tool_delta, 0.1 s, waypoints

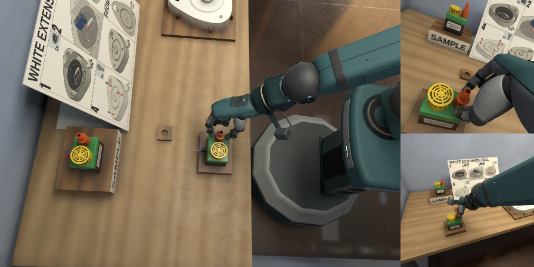R 97 670 218, -10 94 -32, -95 0 30, 13, tips 12 27 124, 16 66 126, 6 45 63. Camera 769, 7 95 31, 100 -7 0

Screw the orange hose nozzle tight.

R500501500503492492509t502493501i500508500m500499504
